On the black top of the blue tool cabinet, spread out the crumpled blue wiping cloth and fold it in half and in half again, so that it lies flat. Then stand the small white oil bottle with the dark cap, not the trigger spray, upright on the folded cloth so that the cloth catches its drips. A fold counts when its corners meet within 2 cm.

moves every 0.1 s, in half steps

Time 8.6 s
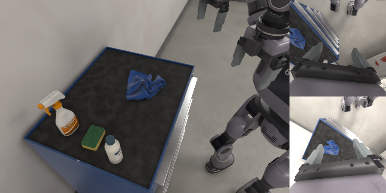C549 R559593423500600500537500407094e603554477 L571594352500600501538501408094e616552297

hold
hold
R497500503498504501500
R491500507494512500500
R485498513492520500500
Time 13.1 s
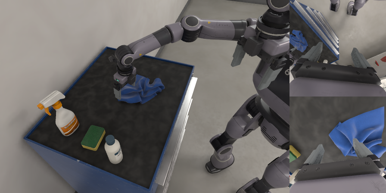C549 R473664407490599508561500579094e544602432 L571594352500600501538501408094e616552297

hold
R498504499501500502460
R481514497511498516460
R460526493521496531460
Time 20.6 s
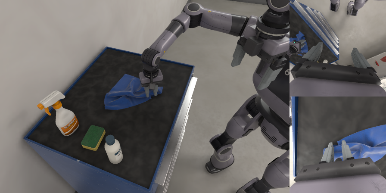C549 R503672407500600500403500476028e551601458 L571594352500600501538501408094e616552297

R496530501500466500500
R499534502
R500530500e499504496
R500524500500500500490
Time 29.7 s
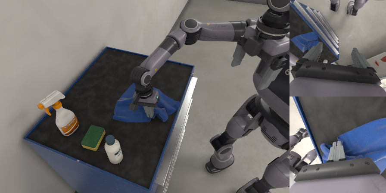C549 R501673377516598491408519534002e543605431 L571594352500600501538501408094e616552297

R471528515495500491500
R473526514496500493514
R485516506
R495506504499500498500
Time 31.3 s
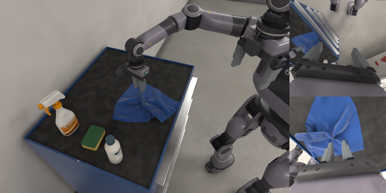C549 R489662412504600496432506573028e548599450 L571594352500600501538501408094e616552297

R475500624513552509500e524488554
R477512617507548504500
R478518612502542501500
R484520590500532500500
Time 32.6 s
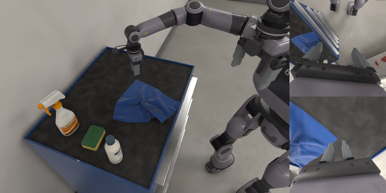C549 R484666442500600500466500594028e553601462 L571594352500600501538501408094e616552297

R502550491500494500500
R502556493500494500500
R501550496
R499538498
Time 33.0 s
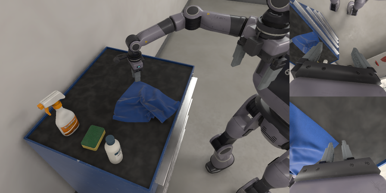C549 R484678440500600500463500593028e552605460 L571594352500600501538501408094e616552297

R500526500500500500491
R500514500
R501506498500500500482
R503506497
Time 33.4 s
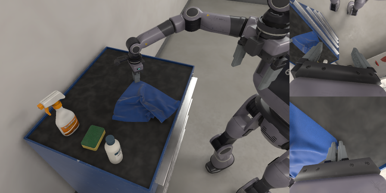C549 R484680440500600500463500593010e551607459 L571594352500600501538501408094e616552297

R503506495500500500495
R504506493500500500495
R504506493
R504504493
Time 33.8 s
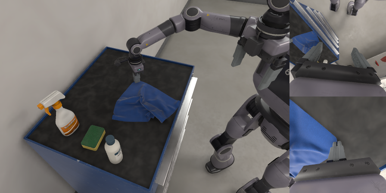C549 R485679439500600500463500593003e552606460 L571594352500600501538501408094e616552297

R505504495
hold
hold
hold
R494490510
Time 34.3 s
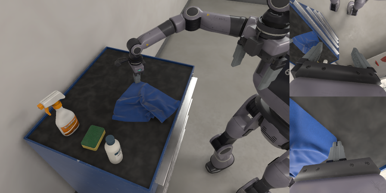C549 R485679438499600500463500593003e552606460 L571594352500600501538501408094e616552297

R488478524499500502500
R473476545495500512500
R461484567493500519500
R457490583491498521500
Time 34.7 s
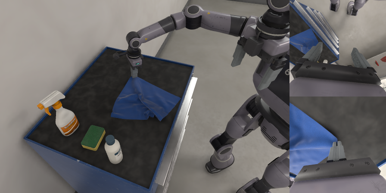C549 R480676447492600497463500593003e553606463 L571594352500600501538501408094e616552297

R463492581491498521500
R475496565494498516500
R482502547495500512500
R488512530
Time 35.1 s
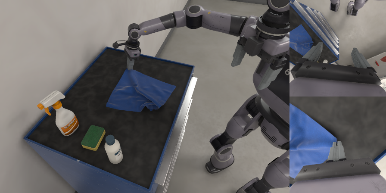C549 R474675461481598491462501592003e556608467 L571594352500600501538501408094e616552297

R492516523501500502511
R494512510
R497504503500500500500
R500500500
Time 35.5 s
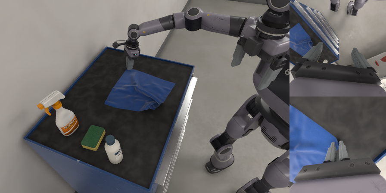C549 R473677464480598491462501592014e555610465 L571594352500600501538501408094e616552297

hold
hold
hold
R501484504
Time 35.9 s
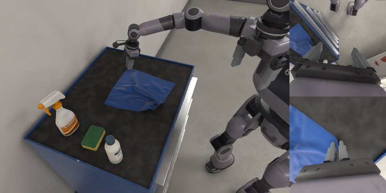C549 R473677464480598491462501592014e555610466 L571594352500600501538501408094e616552297

R500468506
R502452506
R504446499500498500514
R515444487502490499500
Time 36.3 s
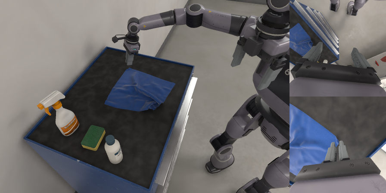C549 R474668465480598491461500592014e556606468 L571594352500600501538501408094e616552297

R532452472503478497500e520468528
R555468453509454493500
R576486437512434490500
R588494427513422488500
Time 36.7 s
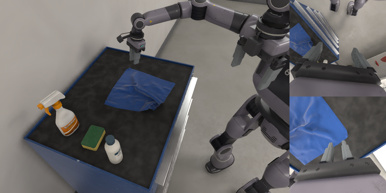C549 R484661456486599492435497576028e562601475 L571594352500600501538501408094e616552297

R591496426513420488500
R585496432513420488500
R580498436513420488500
R579502434510424493500
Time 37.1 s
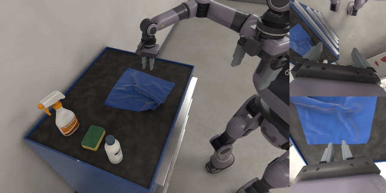C549 R502660441498600498404499527028e566600478 L571594352500600501538501408094e616552297

R582508431505432496500
R584514428501436498500e505496505
R582518429499438498500
R563516445499448498500
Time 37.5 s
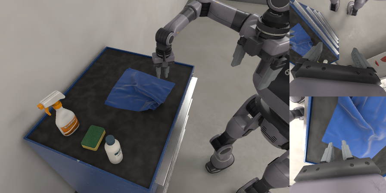C549 R519663426499600500402499479028e567600480 L571594352500600501538501408094e616552297

R545512462499462498500
R521506479498480499500
R508504491
hold
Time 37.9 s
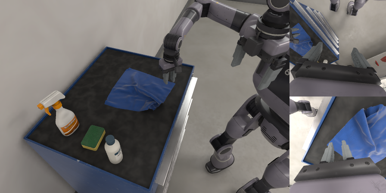C549 R525664421500600500408500461028e567600480 L571594352500600501538501408094e616552297

hold
R490498486500520500500
R481494470502540499500
R474492453502560499500
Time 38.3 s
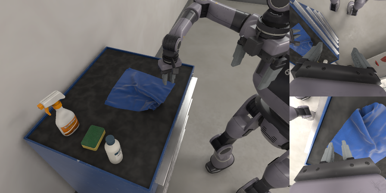C549 R523664418500600500403500475028e564600477 L571594352500600501538501408094e616552297

R469490442500574500500
R466490439498582501500e459482443
R467492441500584500500
R467494441500586500500
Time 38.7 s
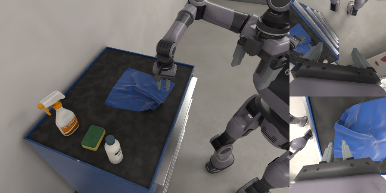C549 R516662406500600500405500531028e555596465 L571594352500600501538501408094e616552297

R467500443500584500500
R466510439500582500500
R463518436500578500500
R470520444500564500500e479500440
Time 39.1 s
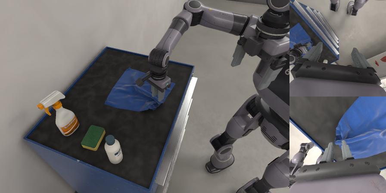C549 R509664393501600500440500580028e548597451 L571594352500600501538501408094e616552297

R478516460498548501500
R488508480499526502500
hold
R500500500500500500500
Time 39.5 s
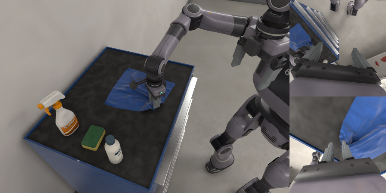C549 R506666387500600500459500591028e546597445 L571594352500600501538501408094e616552297

hold
hold
R502524508500504500500
R502548514500506500500
R501556512500504500500
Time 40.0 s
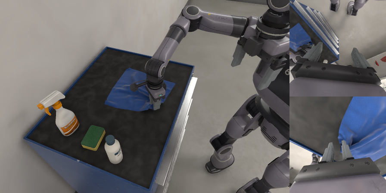C549 R506672389500600500461500592028e546599446 L571594352500600501538501408094e616552297

R500550506
R501540502500502500500
R500528500500502500491
R501514502
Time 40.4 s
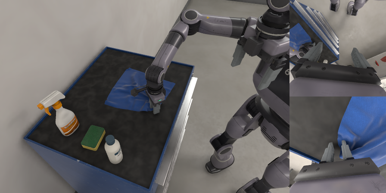C549 R506679389500600500462500593028e546603445 L571594352500600501538501408094e616552297

R501506502500500500482
R499506504
R498506509500498500479
R496506509
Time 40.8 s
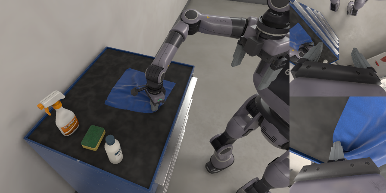C549 R506679390499600500461500592000e546603446 L571594352500600501538501408094e616552297

R496506509
R496506509
R498504509
hold
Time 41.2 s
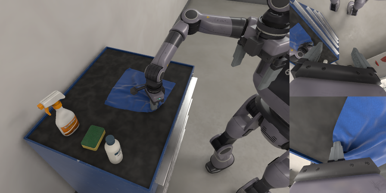C549 R505679391500600500462500592000e546603447 L571594352500600501538501408094e616552297

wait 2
R500500500500500500528
R501496498
R503492495
R504490493
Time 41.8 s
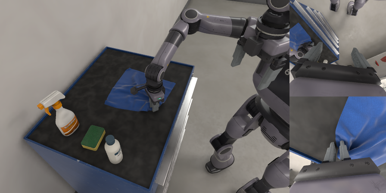C549 R506678391499600500462500592028e546603447 L571594352500600501538501408094e616552297

R504490493
R502492493
R503498495
R501508496
